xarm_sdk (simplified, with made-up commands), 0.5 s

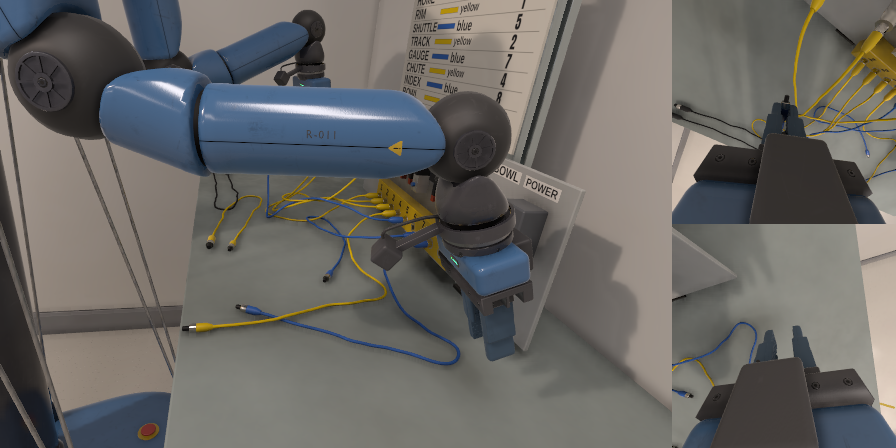R 632 -224 104, 38 6 -92, 16 -99 0, 25. L 407 434 189, 14 11 -98, 57 -82 0, 10. Base. Camera 430 -582 362, 6 92 -38, 99 -1 12
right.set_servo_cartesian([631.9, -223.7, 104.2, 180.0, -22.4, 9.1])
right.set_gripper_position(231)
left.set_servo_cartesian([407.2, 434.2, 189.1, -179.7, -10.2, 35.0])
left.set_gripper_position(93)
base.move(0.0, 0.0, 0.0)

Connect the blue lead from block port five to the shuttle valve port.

right.set_servo_cartesian([632.2, -223.7, 103.9, 180.0, -22.3, 9.1])
left.set_servo_cartesian([448.2, 372.6, 195.7, -180.3, -10.9, 21.4])
left.set_gripper_position(0)
